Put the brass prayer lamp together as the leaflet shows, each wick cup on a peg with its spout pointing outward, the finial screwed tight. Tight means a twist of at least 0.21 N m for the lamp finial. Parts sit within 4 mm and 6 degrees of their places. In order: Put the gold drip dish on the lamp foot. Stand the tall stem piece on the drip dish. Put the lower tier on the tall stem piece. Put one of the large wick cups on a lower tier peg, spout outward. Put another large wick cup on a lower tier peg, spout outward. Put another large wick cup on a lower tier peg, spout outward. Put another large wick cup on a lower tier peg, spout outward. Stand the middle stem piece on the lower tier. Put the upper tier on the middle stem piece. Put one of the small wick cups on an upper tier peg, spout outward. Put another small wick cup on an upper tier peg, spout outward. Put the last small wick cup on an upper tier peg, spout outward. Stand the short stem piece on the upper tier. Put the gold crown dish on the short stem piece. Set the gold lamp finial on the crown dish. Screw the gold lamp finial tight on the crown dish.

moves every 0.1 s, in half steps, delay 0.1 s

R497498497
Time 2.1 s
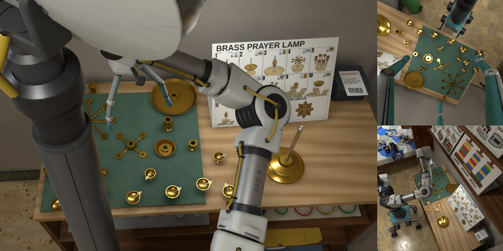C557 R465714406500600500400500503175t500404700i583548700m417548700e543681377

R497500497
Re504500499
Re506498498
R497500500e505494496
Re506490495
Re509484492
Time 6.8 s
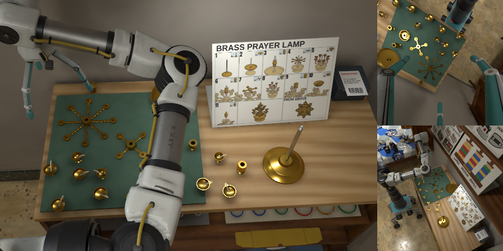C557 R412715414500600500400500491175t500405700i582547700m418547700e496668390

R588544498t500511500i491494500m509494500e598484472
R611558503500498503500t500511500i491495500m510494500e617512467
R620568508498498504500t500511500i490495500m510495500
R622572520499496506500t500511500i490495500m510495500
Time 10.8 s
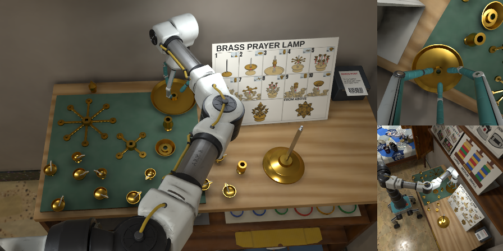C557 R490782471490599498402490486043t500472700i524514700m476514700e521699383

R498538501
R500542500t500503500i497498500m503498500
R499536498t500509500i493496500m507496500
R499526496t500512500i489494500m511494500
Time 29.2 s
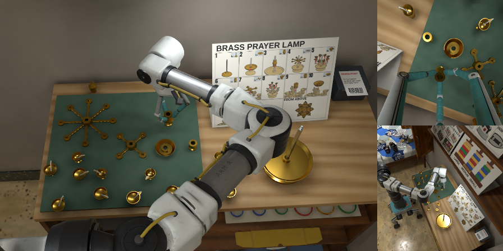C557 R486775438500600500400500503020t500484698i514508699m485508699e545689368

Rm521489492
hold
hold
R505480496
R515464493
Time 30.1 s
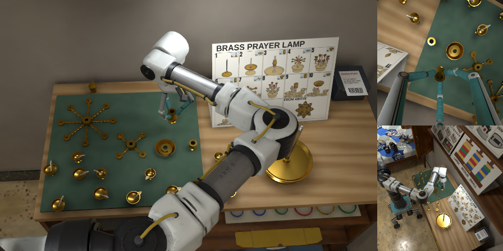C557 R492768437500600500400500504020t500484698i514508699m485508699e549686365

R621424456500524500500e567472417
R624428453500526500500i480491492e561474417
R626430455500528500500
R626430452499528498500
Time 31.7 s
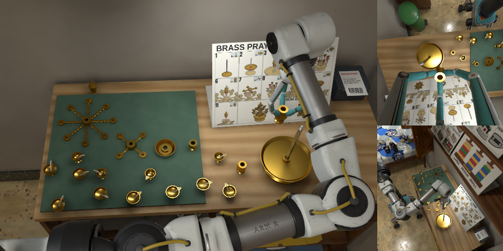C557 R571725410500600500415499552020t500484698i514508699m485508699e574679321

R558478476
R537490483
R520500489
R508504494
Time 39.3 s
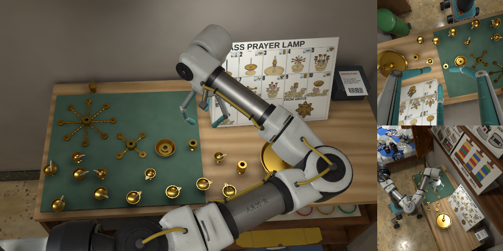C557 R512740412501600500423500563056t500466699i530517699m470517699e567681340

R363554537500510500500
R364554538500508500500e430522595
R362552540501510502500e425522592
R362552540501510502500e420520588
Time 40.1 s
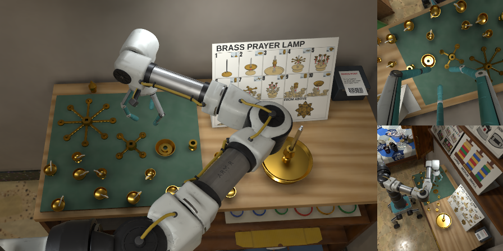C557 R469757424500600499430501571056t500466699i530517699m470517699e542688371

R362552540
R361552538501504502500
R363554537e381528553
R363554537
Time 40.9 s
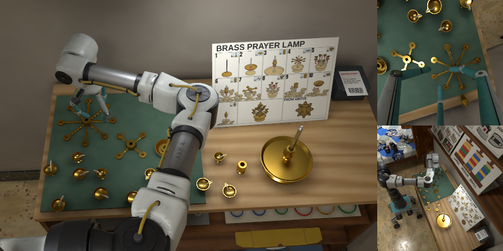C557 R426775437500600499432501574056t500466699i530517699m470517699e504697389

R443534513
R467528506
R484520503
R493514501
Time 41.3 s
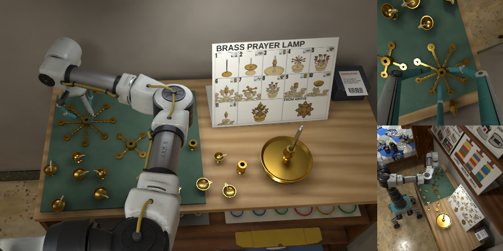C557 R415781440500600499432501574056t500466699i530517699m470517699e492701391

hold
hold
hold
hold
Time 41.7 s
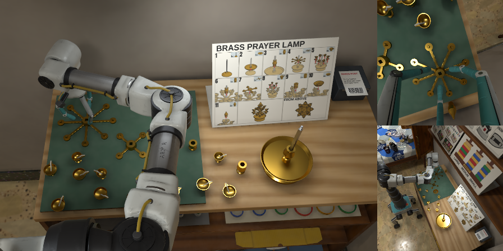C557 R414783441500600500432500574056t500466699i530517699m470517699e491702390

hold
R499510498
R499524498
R499538498e492514499
R497542497t500503500i498499500m502499500
R497536497t500505500i496498500m504498500
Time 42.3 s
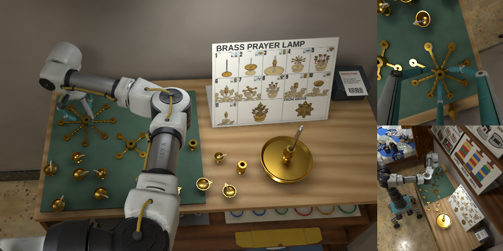C557 R414786441500600500432500574056t500466699i530517699m470517699e491704390

R500526497500502500500
R499514498t500505500i496498500m504498500
Rt500505500i496498500m503498500
Rt500505500i496498500m503498500
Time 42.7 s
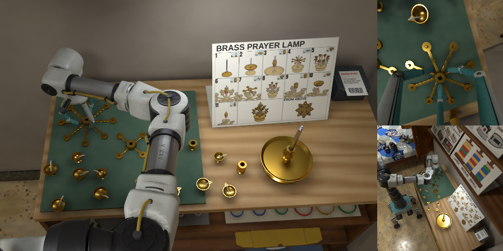C557 R414792441500600500433500574046t500471699i526515699m474515699e490706390

Rt500505500i496498500m503498500
Rt500505500i496498500m504498500
Rt500505500i496498500
Rt500505500i496498500m504498500
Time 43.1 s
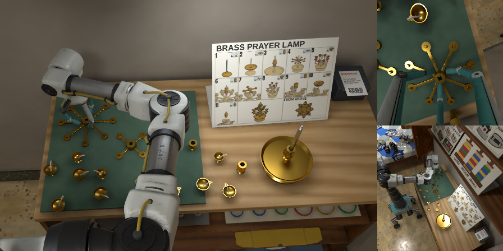C557 R414792441500600500433500574036t500478699i521512699m476513699e490706390

Rt500505500i496498500m501500500
Rt500505500i496498500
Rt500501500i496498500
Ri496498500m501500500
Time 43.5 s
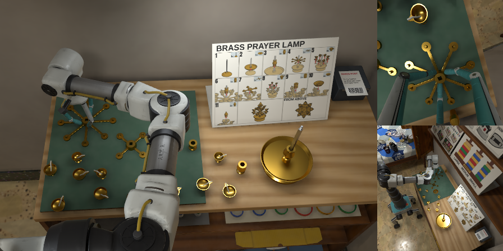C557 R414792441500600500433500574029t500483700i516509699m476514700e490706390

R499500498t500499500i496498501
Ri496498500
Rt500501500i499500500
R499496498t500509497i489494496m512494497
R499488498t500518494i479488491m522488493
R499474498t500523491i472484486m529483488
R499460498t500521492m529484489
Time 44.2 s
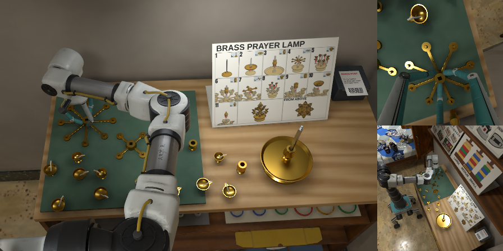C557 R414792441500600500433500574025t500485699i513508700m477513700e490706390

R499452498502500499500
R499452498t500519493i473483487
R499466498
hold
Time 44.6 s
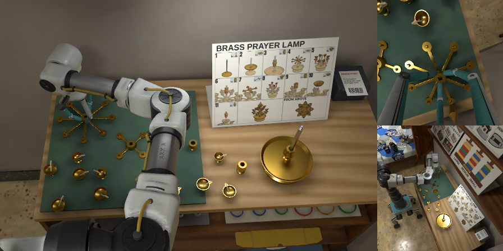C557 R414786441500600500433500574024t500486698i513508700m477513700e491703390

hold
hold
hold
R513490494
R532482489m529485488
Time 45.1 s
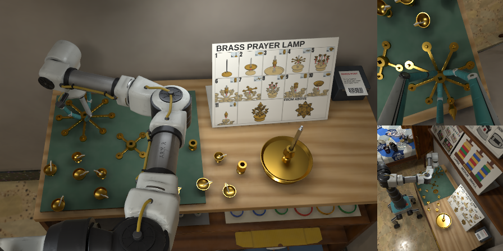C557 R414784441500600500433500574024t500486698i513508700m477513700e491702391

R566470483500498500500
R596458476500496500500e600478483
R618450471500494500500e621472474
R628444468500490500500e627468466
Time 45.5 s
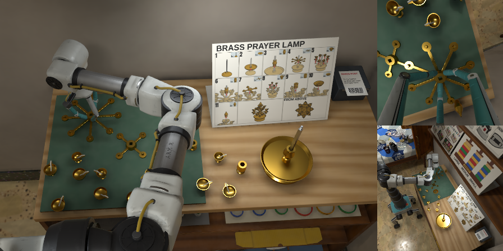C557 R422781439500600500432500574024t500486698i513508700m478513699e500701389

R633444467500486500500e628468458
R634442468500484500500e621470453
R636442467500482500500e618470445
R634444466500482500500e613472439
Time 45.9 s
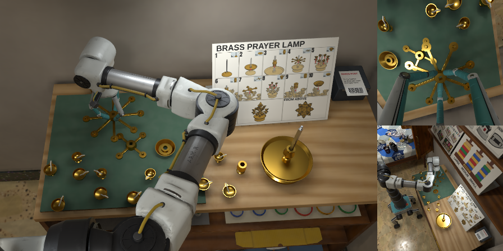C557 R443773435500600501428499569024t500486698i513508700m478513699e521696383

R634444466500482500500e611468433
R634442466498482501500
R636442467498480501500t500518494i473482486m529486489
R636442467500480500500
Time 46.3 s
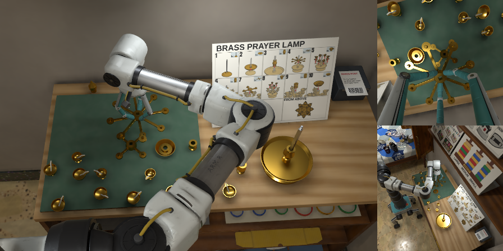C557 R465765430499600501421498562024t500486698i513508700m478513699e539691373

R634442468500480500500
R633442467500482500500
R633444467499482498500e573474412
R633444467499482498500e566474413
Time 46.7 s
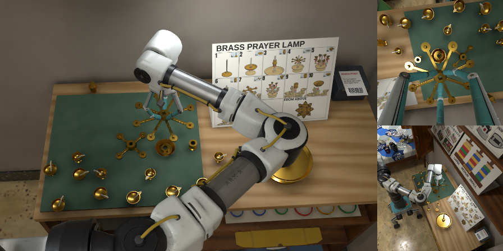C557 R487756425498600501415498553024t500486698i514507700m479513699e553687360

R634442466500482500500i472484486
R634444466500482500500
R636442467500482500500
R634442466500482500500
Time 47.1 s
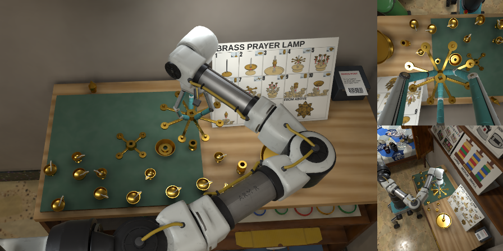C557 R508748421497600501410497544024t500486698i514507700m479514699e564684346

R634442468500482500500
R634442466502482499500
R634442468502482499500
R634442466502484499500i471484486m527484489
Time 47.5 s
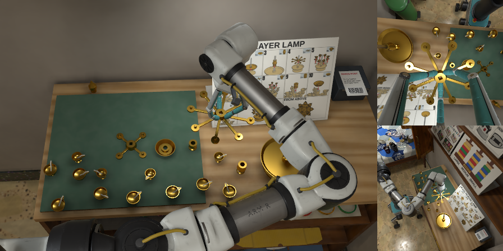C557 R530740416497600501406497535024t500486698i514507700m479514699e570682333

R633442467500488500500
R634444466500490500500
R634446466
R634452466
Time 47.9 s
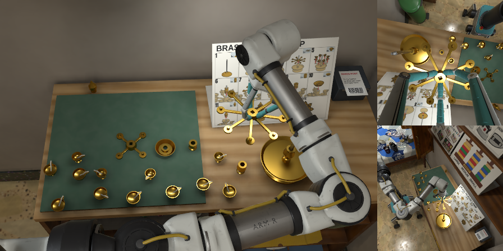C557 R552732411496600501404496528024t500486698i514507700m479513699e573681323

R634460466
R628474468
R608492471
R580510478
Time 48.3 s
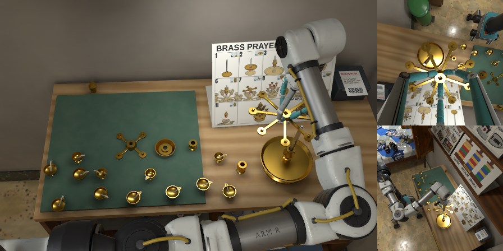C557 R573726406496600501404496526024t500486698i514507700m479513699e575681317

R549520484
R524522491
R508518494
R500510497t501518494i470485485
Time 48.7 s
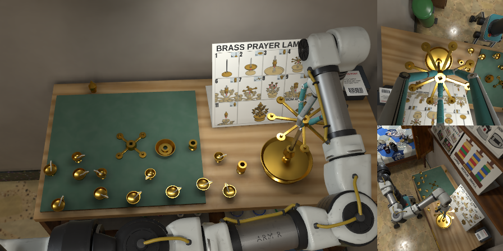C557 R584729404496600501404496526024t500486698i514507700m479513699e575681315

R497504497
hold
hold
R497494497
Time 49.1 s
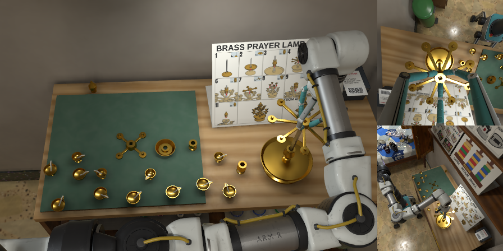C557 R585731404497600501404497526024t500486698i513508700m479513699e576681314

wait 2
R496500498499502498500
R496506498499504498500t501517494m528484488
R496514498
R497516497500504500500
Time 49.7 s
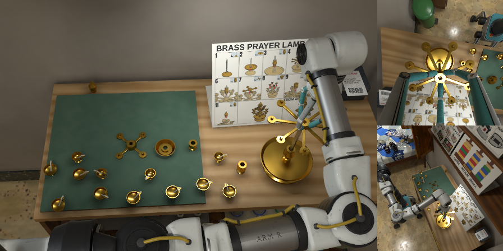C557 R585732404497600500404497527024t500486698i513508700m479513699e575681314

R496518495
R496518495
R497518497
R497518497
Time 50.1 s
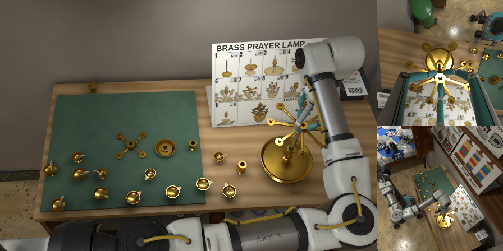C557 R585736404497600500404497529024t500486698i513508700m478513699e576682313

R497520497
R497518497502502499500
R496512498502510499500t501517495
R496504498502520499500
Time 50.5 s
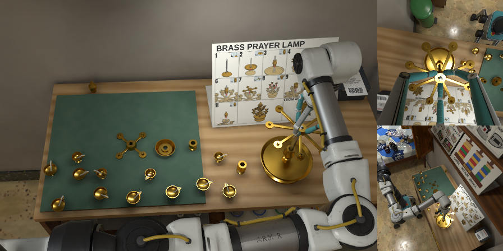C557 R585740404497600500404497529024t500486698i513508700m478513699e576682313

R495498497500530500500t501517495
R495496497500532500500t501517494
R496494495500524500500t501517494
R496494495500514500500t501517494i469486485
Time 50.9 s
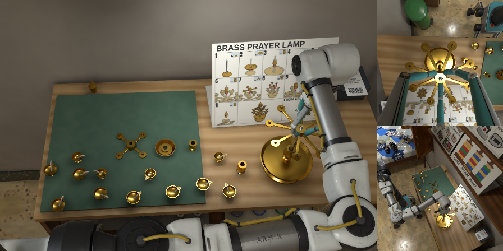C557 R584741404498600501410498543024t500486699i514507700m479514699e576682312

R496494495t500520492i471485487m526482489
hold
hold
R496494495500494500500
R496494495500488500500
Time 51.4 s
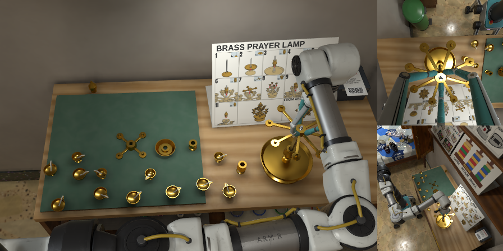C557 R584741404498600501411498546024t500486698i515507700m480515699e576682312

R496494495500482500500
R497496497500480500500
R497506497500484500500
R497520497500488500500
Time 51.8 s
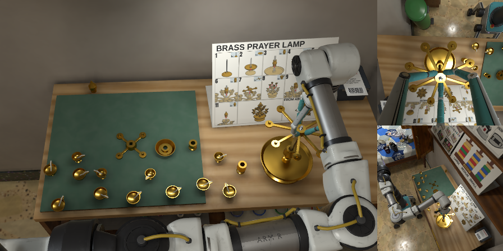C557 R584741404498600501408498539024t500486698i514507700m479514699e576682312

R497540497
R497556497500496500500
R497568497
R497572497
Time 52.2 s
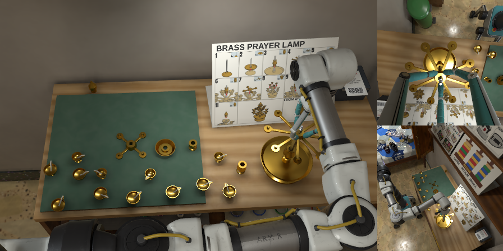C557 R584746404498600500406498534024t500486698i514507700m479514699e576683312

R496572495
R496566495
R498556494
R497542497
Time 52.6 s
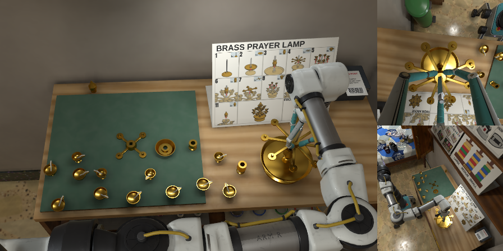C557 R584759404498600500406498534024t500486698i514507700m479514699e576683311

R497528497
R497516497
hold
R497500497
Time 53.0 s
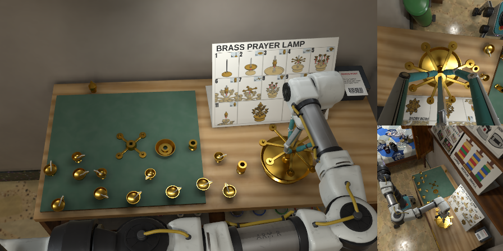C557 R584765404498600500406498534024t500486698i514508700m479514699e576684311

hold
hold
Ri472484487m527484489
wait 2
Rt500510496i485491494m514492495
Rt500499500i499500500m500499500
